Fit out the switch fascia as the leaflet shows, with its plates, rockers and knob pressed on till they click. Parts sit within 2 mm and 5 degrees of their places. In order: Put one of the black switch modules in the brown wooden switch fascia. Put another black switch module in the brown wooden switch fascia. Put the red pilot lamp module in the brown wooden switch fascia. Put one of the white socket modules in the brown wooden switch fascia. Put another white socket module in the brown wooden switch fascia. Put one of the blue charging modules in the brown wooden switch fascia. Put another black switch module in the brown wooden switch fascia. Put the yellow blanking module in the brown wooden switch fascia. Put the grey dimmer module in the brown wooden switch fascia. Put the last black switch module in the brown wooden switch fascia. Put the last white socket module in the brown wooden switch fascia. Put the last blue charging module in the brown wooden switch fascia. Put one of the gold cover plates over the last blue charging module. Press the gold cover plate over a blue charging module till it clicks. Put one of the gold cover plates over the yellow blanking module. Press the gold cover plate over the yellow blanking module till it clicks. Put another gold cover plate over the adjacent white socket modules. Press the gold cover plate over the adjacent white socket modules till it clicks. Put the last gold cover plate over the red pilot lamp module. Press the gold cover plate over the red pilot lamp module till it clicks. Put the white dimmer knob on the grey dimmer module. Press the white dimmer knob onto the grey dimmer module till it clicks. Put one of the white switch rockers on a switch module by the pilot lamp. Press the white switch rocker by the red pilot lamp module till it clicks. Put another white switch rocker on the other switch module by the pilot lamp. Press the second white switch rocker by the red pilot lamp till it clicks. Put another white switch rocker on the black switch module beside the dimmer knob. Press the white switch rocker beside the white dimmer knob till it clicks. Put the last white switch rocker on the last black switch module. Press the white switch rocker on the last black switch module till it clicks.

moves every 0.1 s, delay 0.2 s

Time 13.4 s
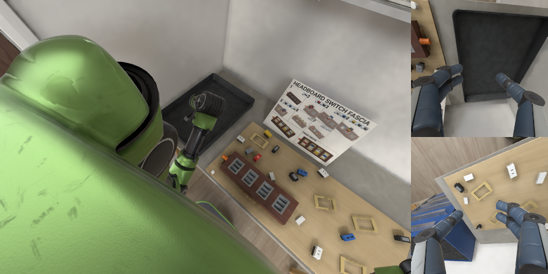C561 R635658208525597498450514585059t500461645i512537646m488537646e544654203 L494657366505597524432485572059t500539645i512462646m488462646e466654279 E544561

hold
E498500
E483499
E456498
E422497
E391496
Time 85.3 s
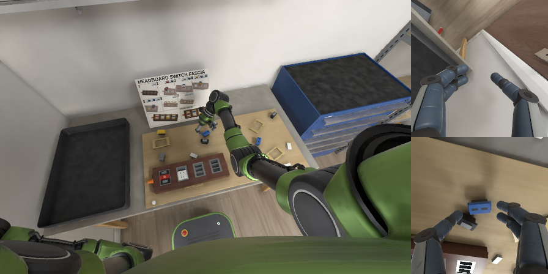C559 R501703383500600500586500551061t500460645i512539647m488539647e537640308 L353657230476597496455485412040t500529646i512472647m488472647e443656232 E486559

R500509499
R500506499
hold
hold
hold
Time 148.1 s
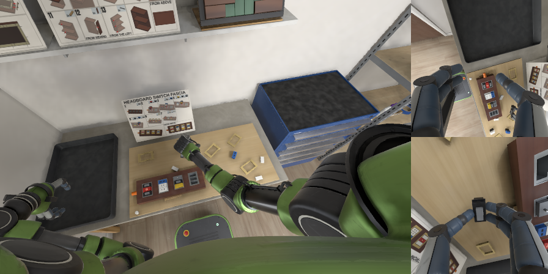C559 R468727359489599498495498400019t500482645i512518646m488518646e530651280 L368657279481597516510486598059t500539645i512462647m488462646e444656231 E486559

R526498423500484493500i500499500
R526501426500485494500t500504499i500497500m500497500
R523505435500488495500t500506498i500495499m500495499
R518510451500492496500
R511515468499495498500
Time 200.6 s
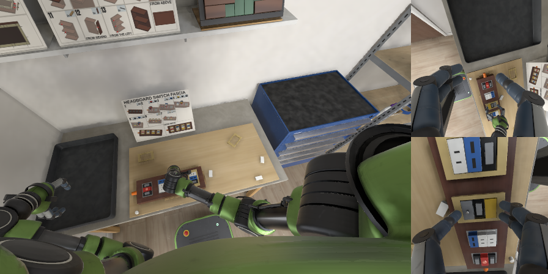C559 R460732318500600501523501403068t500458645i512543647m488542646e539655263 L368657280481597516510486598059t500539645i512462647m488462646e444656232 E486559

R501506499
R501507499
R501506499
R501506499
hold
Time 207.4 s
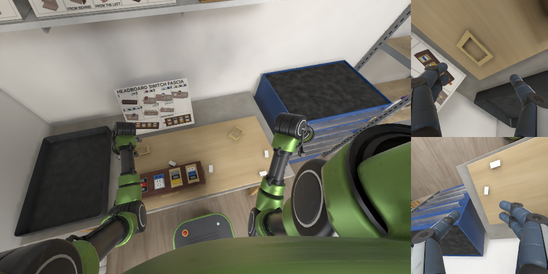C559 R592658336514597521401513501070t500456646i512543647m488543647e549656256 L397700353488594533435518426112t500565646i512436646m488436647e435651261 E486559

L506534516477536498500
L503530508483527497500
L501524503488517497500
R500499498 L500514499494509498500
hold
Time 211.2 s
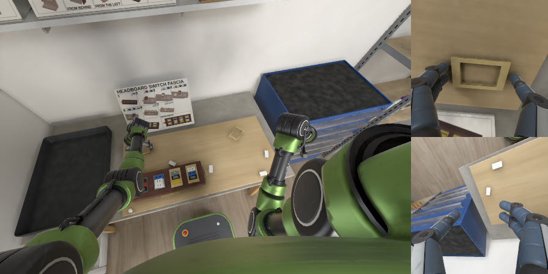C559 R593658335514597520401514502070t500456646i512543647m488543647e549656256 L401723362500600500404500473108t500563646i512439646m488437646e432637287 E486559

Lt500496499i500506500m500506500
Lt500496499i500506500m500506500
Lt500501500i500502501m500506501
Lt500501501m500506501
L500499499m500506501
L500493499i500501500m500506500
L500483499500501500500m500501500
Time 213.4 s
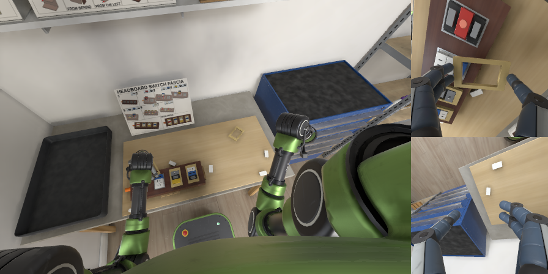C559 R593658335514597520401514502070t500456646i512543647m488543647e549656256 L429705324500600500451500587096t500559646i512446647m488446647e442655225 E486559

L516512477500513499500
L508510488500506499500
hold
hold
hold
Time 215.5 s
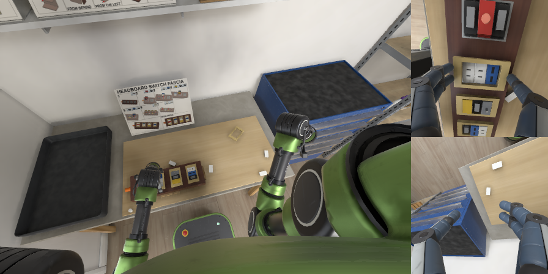C559 R593658335514597520401514502070t500456646i512543647m488543647e549656257 L437712312493600497477502597096t500559646i512446647m488446647e441653210 E486559

hold
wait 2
Lt500497500i500502500m500502500
Lt500499500i500500501m500500501
Lt500501500i500498500m500498500
Lt500503500i500497500m500497500
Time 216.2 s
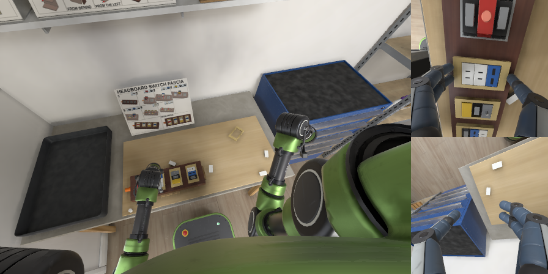C559 R593658335514597520401514502070t500456646i512543647m488543647e549656257 L437713312493600497477501597096t500559646i512446647m488446647e441653210 E486559

Lt500504501i500497500m500497500
Lt500503500
Lt500499500i500496500m500496500
Lt500499500
L500498499t500499500
L500495499
L500492499
L500491499
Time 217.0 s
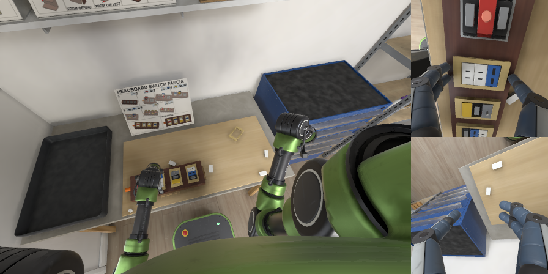C559 R593658335514597520401514502070t500456646i512543647m488543647e549656257 L437713312493600497477502597105t500562646i512440647m488440647e441653210 E486559

L500492499
hold
hold
hold
hold
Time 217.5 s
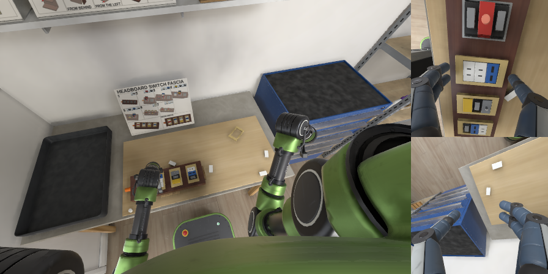C559 R593658335514597520401514502070t500456646i512543647m488543647e549656257 L437710312493600497477501597105t500562646i512440647m488439647e441653210 E486559

Lt500493500i500507500m500508500
Lt500489500i500510500m500511500
Lt500489500i500510500m500511500
Lt500489500i500510500m500511500
Lt500498500i500501500m500502500
Lt500487499i500510499m500510499
Lt500496500i500504500m500504500
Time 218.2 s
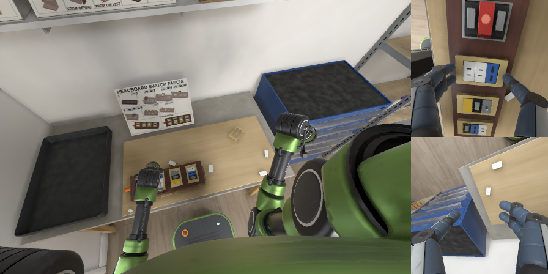C559 R593658335514597520401514502070t500456646i512543647m488543647e549656257 L437710312493600497477502597082t500550646i512451647m488451647e441653210 E486559

Li500504500m500503500
hold
hold
L500500500501500498500
L500501501503499495500
L500504502504499494500
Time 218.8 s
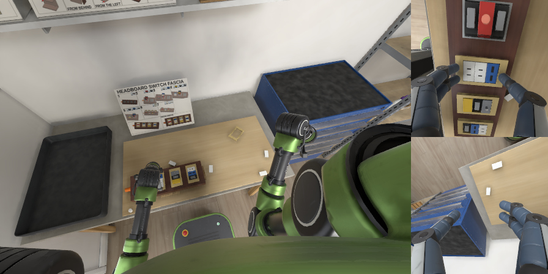C559 R593658335514597520401514502070t500456646i512543647m488543647e549656257 L437710312493600497477502597070t500544646i512457647m488457647e441653210 E486559

L500506501503500495500
L500507500
L500507499
Li500501500
hold
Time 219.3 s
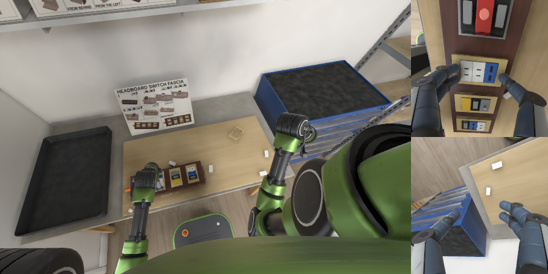C559 R593658335514597520401514502070t500456646i512543647m488543647e549656257 L437712313500600500477500597070t500544646i512456647m488457647e442653210 E486559

hold
R494505506500498500500t500495500i500504500m500504500 L499497498
R489511514499496501500t500487500i500513500m500512500 L498486498501498500500
R481520525498492501500t500480500i500520500m500520500 L489472498502492500500t500499499i500501500
R475527533497489502500 L478461498502484499500
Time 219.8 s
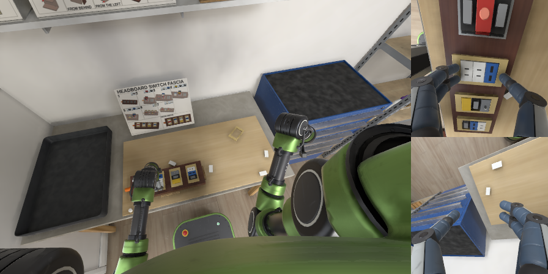C559 R592659336514597520401514501074t500454646i512545647m488545647e549656257 L437712313500600499477501597071t500545646i512457647m488457647e442653210 E486559

R468534541497484502500m500510499 L460457496503474498500
R464539547496480503500 L446457493504465498500
R461541551495477503500 L435457488506457498500i500499500
R460542552494476503500 L431457483506452499500t500500501
R459542553494475502500 L431456478507447500500
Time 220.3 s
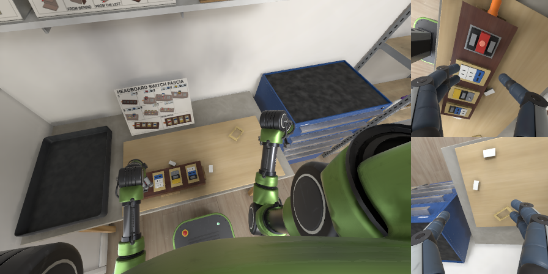C559 R580672353508598517403511480111t500436646i512563647m488564647e550656261 L423696312502600504447497585069t500544645i512458646m488457647e445653210 E486559

R460543553494474502500 L432456473507445502500
R460543553494474501500 L434456468507444503500
R460543552495474501500 L436456463506445504500
R461544551495476501500 L439456458505447505500
R463545548495477500500 L443457455504450505500
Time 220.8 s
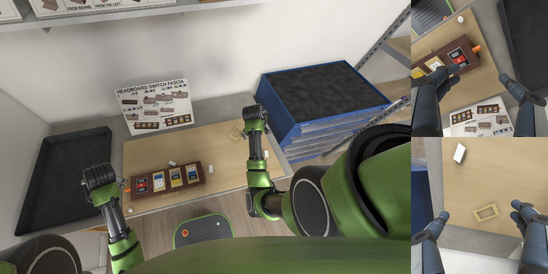C559 R564690375501600508416505446111t500436646i512564647m488564647e549654275 L395678302495599514403492524070t500544646i512457646m488457647e449654215 E486559

R471547538496481500500 L450461455503457505500
R480548526497485500500 L458465458502465504500
R489541513499490500500 L468473465501476503500
R495532505500494500500 L478480473500485502500
R499519500 L487488483
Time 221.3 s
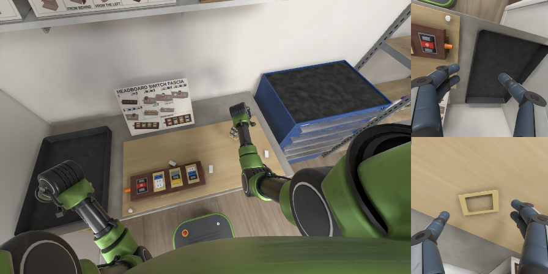C559 R551710392500600500435500424111t500436646i512564647m488564647e547649291 L373661284480597513409487461070t500544646i512457646m488457647e446655226 E486559

L494494491500497501500
hold
R501500499 L500499499
hold
hold
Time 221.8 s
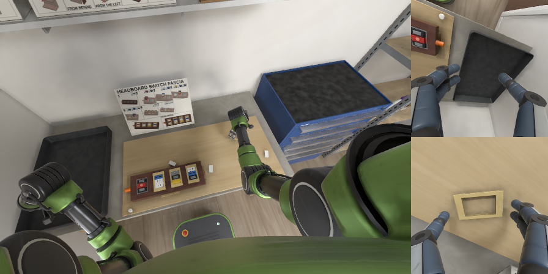C559 R550717393500600500438500422111t500436646i512564647m488564647e546649294 L368657279478597511413486452070t500544646i512457646m488457647e444656230 E486559

hold
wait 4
R500503499500499500500
R500506498
R500509498
R500509499
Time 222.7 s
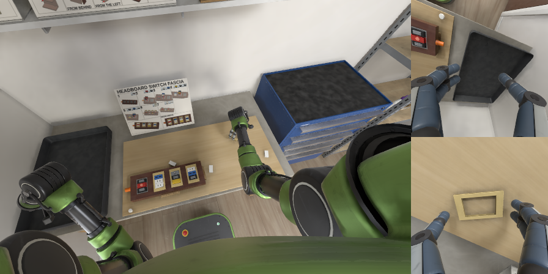C559 R550718393500600500438500421111t500436646i512564647m488564647e546649293 L368657279478597511413486452070t500544646i512457646m488457647e444656230 E486559

R500511499
R500512499
R500509499
hold
hold
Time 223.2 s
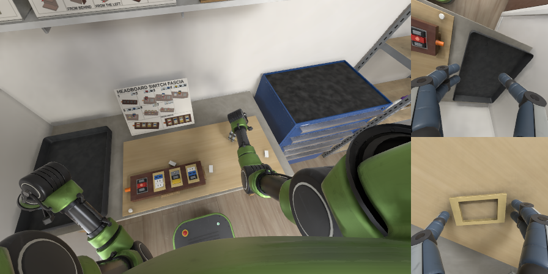C559 R550722392500600500439500421111t500436646i512564647m488564647e546648294 L368657279478597511413486452070t500544646i512457646m488457647e444656230 E486559

hold
Rt500503500i500496500m500496500
Rt500504500i500495500m500495500
Rt500504500m500495500
Rt500504500i500495500m500495500
Rt500504500i500495500m500495500
Rt500504500i500495500m500495500
Rt500504500i500495500m500495500
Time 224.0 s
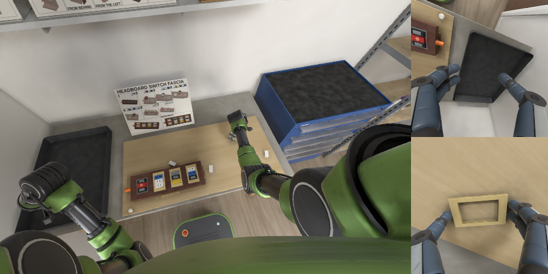C559 R550723392500600500439500421100t500441646i512558647m488558646e546648294 L368657279478597511413486452070t500544646i512457646m488457647e444656230 E486559

Rt500501500i500499500m500498500
Rt500504501i500496501m500496501
Rt500506501m500496501
Rt500507501i500495501m500495501
R500496499
R500488499
R499475499500499500500
R497462497500498500500
R490457492500496500500
R479460484500495500500
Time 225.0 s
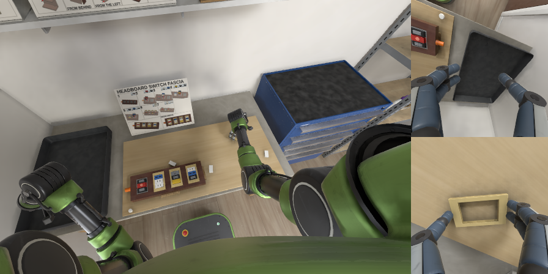C559 R550720392500600500439500421096t500443646i512556647m488556647e546649293 L368657279478597511413486452070t500544646i512457646m488457647e444656230 E486559

R464470475500493500500
R449483467500491500500
R439492460499489500500
R434498456499488501500
R433499455499488501500
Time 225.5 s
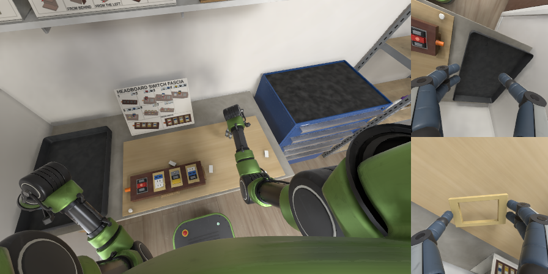C559 R539705385500600501446501416096t500443646i512556647m488556647e544651285 L368657279478597511413485452070t500544646i512457646m488457647e444656230 E486559

R432500454500487501500
R432500454500486501500
R432500455500485501500
R432500454499485500500
R431499455499485500500
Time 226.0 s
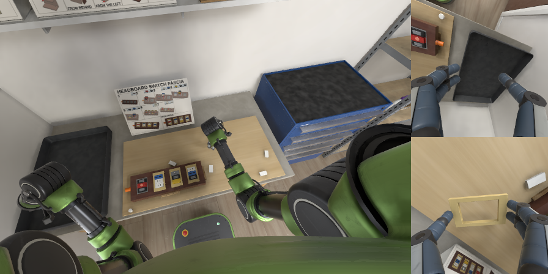C559 R510705367500600501462501408096t500443646i512556647m488556647e542654273 L368657279478597511413485452070t500544646i512457646m488457647e444656230 E486559

R431500454499485501500
R431500455499485501500
R431500454500485501500
R431499455500485501500
R432499455500485501500
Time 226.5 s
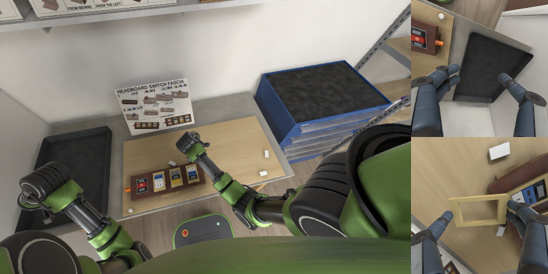C559 R481705348501600500483500401096t500443646i512556647m488556647e538654269 L368657279478597511413486452070t500544646i512457646m488457647e444656230 E486559

R432499455499486501500
R431499454499487501500
R431499454499487501500
R432500454499488501500
R433499455500488501500
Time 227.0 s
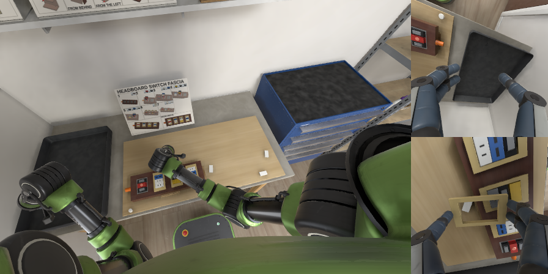C559 R452705330500600501504501400096t500443646i512556647m488556647e528652270 L368657279478597511413486452070t500544646i512457646m488457647e444656230 E486559

R437500458500490501500
R444501462500492501500
R457504470499494501500
R471509479
R485510488500498500500
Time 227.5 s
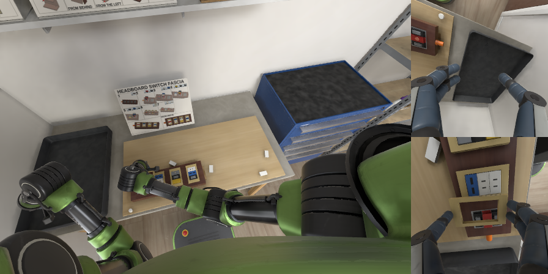C559 R424705312500600501520501402096t500443646i512556647m488556647e510646270 L368657279478597511413486452070t500544646i512457646m488457647e444656230 E486559

R494507495500499500500
hold
hold
R501499499500500501500
hold
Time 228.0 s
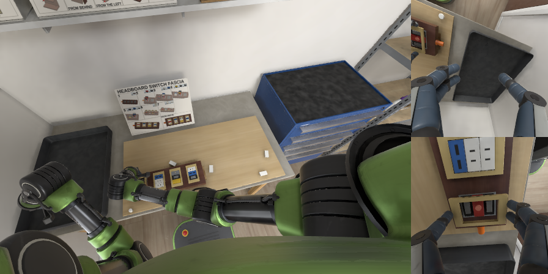C559 R416708307500600500524500403096t500443646i512556647m488556647e503643269 L368657279478597511413486452070t500544646i512457646m488457647e444656230 E486559

hold
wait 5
R501501500
R502503501501499499500
R502505502
R501506501
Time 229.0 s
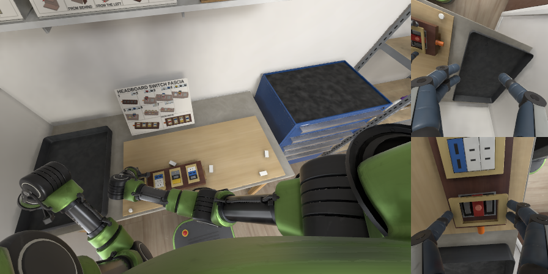C559 R416709307500600500524500403096t500443646i512556647m488556647e504643269 L368657279478597511413486452070t500544646i512457646m488457647e444656230 E486559

R501507500
R501507499
R501507499
R501507499
R501505499
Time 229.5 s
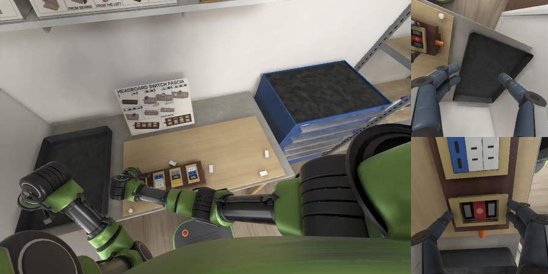C559 R416712307501600501524501403096t500443646i512556647m488556647e503642269 L368657279478597511413486452070t500544646i512457646m488457647e444656230 E486559

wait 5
R502499500
hold
hold
hold
Rt500505500i500496500m500496500
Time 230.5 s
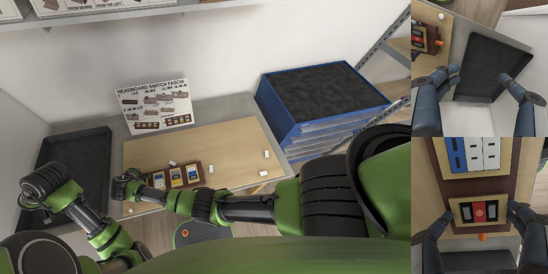C559 R416713307501600501524501403096t500443646i512556647m488556647e503642269 L368657279478597511413486452070t500544646i512457646m488457647e444656230 E486559

Rt500502500i500499500m500499500
Rt500499500i500501500m500501500
Rt500498500i500502500m500502500
R502499499t500496500i500503500m500503500
Ri500503500m500503500
Rt500498500m500503500
Ri500502500
hold
R501496500
R501493500t500499500
R501490500
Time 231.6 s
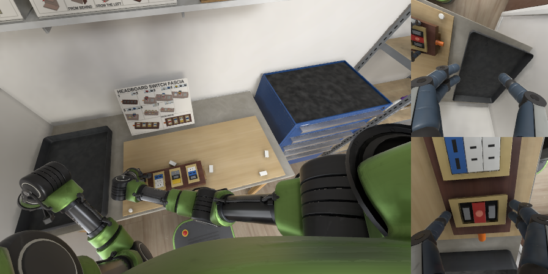C559 R416713307501600501524501403105t500439646i512560647m488560647e503642269 L368657279478597511413486452070t500544646i512457646m488457647e444656230 E486559

R501490499
R501493499
hold
hold
hold
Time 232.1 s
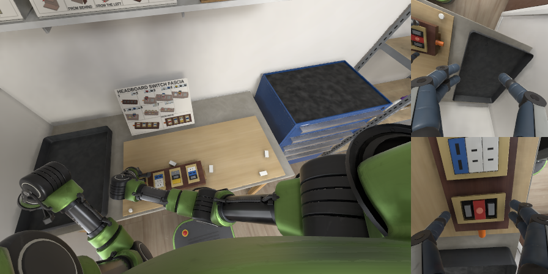C559 R416710307501600501524501403106t500438646i512561647m488560647e504643269 L368657279478597511413486452070t500544646i512457646m488457647e444656230 E486559

Rt500508500i500492500m500492500
Rt500512500i500488500m500488500
Rt500512500i500488500m500488500
Rt500511500i500489500m500489500
Rt500504500i500497500m500496500
Rt500515499i500488500m500488500
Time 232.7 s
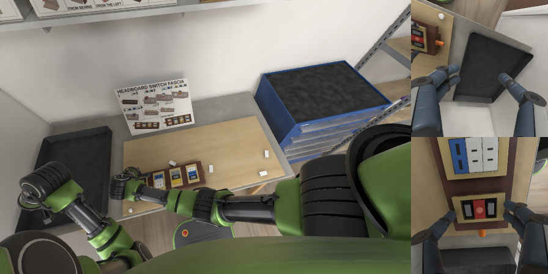C559 R416710307501600501524501403083t500449646i512549647m488549647e503643269 L368657279478597511413486452070t500544646i512457646m488457647e444656230 E486559

Rt500502500i500498500m500498500
Rt500514498i500488499m500488499
Rt500496500i500502500m500502500
R500501499499501500500t500496500
R500503499
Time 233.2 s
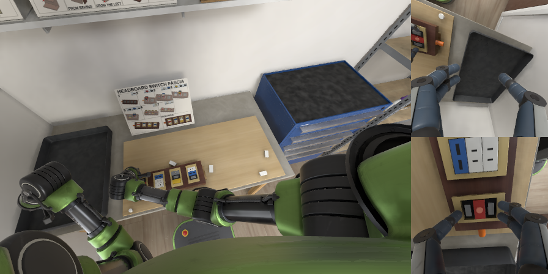C559 R416710307501600501524501403059t500462645i512539646m488538646e503643269 L368657279478597511413486452070t500544646i512457646m488457647e444656230 E486559

R500505499
R500507499500501501500
R501506499
R501505499
hold
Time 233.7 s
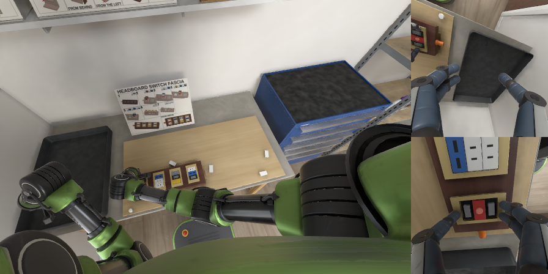C559 R416712307500600500523500403070t500456645i512543647m488543647e503642270 L368657279478597511413486452070t500544646i512457646m488457647e444656230 E486559

hold
Rm500501500
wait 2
R501499499t500500501
R501493499
R501484499
R501476499
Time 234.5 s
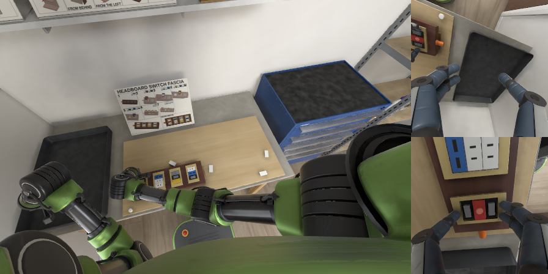C559 R415712307500600500523500403070t500456645i512543646m488543646e502642270 L368657279478597511413486452070t500544646i512457646m488457647e444656231 E486559

R502476499
R502480499
R502488499t500500499
hold
hold
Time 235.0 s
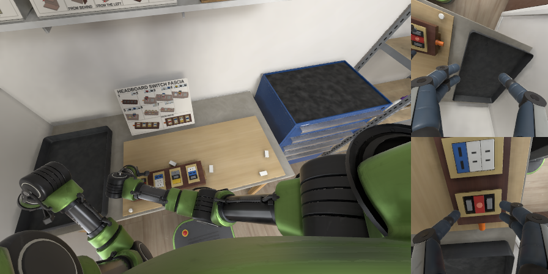C559 R416704307500600500523500403070t500456646i512543647m488543646e504643269 L368657279478597511413486452070t500544646i512457646m488457647e444656230 E486559

hold
hold
R501498499
R501494499e499495500 L502495499e499496501
R501487499e499488500 L502487499e499488501
R501478500e499479500 L501478499e498480502
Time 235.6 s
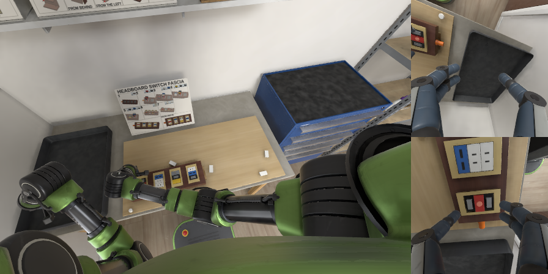C559 R416703307500600500523500403070t500456645i512543647m488543646e504643269 L368657279478597511413486452070t500544646i512457646m488457647e444656230 E486559

R501470500e499474500 L501470499e497475503
R501467499e499473500 L501467499e497473504
R501469499e499473500 L502468499e497473503
R502472499e499473500 L502471499e498474502
R501474499e499473500 L502474499e500474500
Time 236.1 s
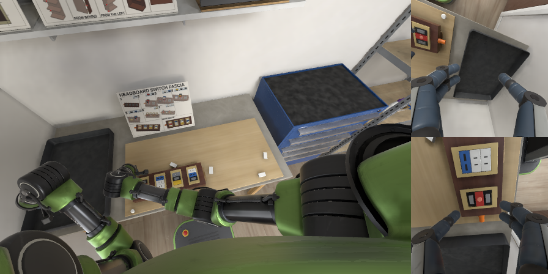C559 R416701307500600500523500403070t500456645i512543647m488543646e504643269 L368656279478597511413486452070t500544646i512457646m488457647e444656231 E486559

R501474499e499473500 L501475499e500474500
R501478499e499473500 L501478499e502474498
R501484499e499478500 L501484499e503478497
hold
R502497500
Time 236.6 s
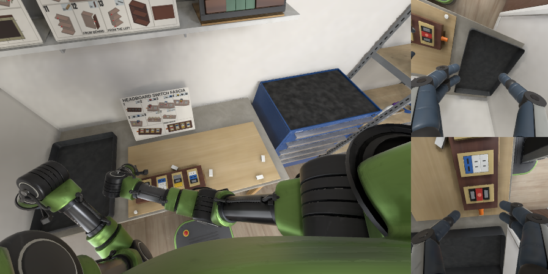C559 R416701307500600500523500403070t500456645i512543647m488543646e504643269 L368656279478597511413486452070t500544646i512457646m488457647e444656231 E486559

hold
hold
R501499499
hold
R503499500 L503501499t500495500i500505500m500505500
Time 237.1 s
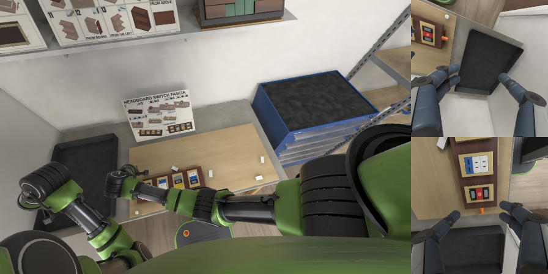C559 R416703307500600500523500403070t500456645i512543647m488543646e504643269 L368657279478597511413486452070t500544646i512457646m488457647e444656230 E486559

R508497508500502500500 L508509499499500499500t500489500i500512500m500512500
R515495518500504500500 L515521499499500498500t500489500i500512500m500512500
R525492531501507501500 L523536499499501497500t500488500i500512500m500512500
R535489542501509501500 L531548498498502495500t500496499i500503500m500503500
R545487551501512502500 L538559498497503493500t500485496i500511498m500511498
R551485555501515502500 L542566497497503491500t500497499i500502499m500502499
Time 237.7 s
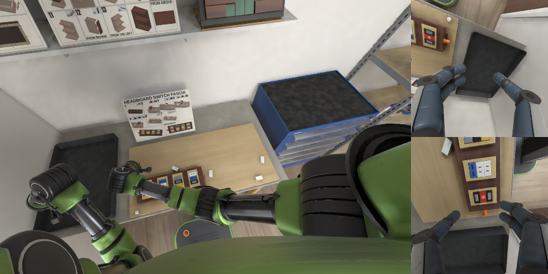C559 R420702312500600500519500402070t500456645i512543647m488543646e507644271 L372663279480597510413487453047t500532646i512469647m488469647e448655226 E486559

R556484556501517502500 L543570497497504491500t500487497i500510498m500511498
R559484554502519501500 L544572497496504490500t500503502i500499501m500499501
R562484551502520502500 L544572497496504490500t500493498i500506499m500506499
R565484548503521501500 L543572497496503491500t500506502i500498501m500497501
R567483544503522501500 L538574497497503492500i500498501
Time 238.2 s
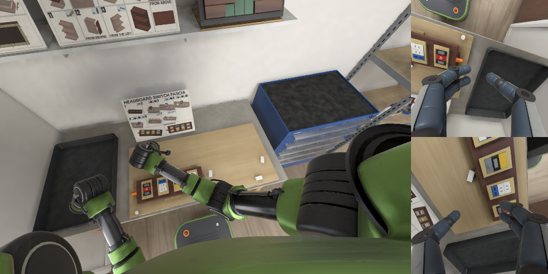C559 R440696335497600502498502400070t500456645i512543647m488543646e517648276 L388691278492599506410495457026t500520644i512477645m488478645e456653212 E486559

R569483541503522501500 L530575498498502494500
R572483536503523501500 L519572498
R573483533503523501500 L510564498
R575483528503524501500 L504550499
R576483524503524501500 L502536499
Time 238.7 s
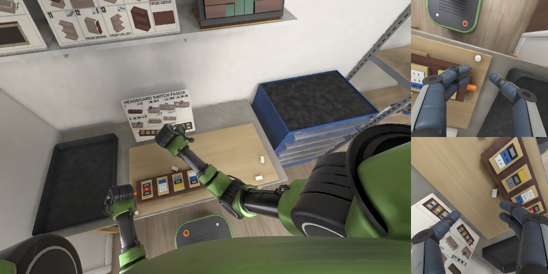C559 R468689354495600506466504406070t500456645i512543647m488543646e528651277 L403723278502600501408502461034t500526645i512475647m488475646e454652207 E486559

R578483519503524501500 L501520499
R579482515504524500500
R580482510504524500500
R580482506504524499500
R580482500503524499500
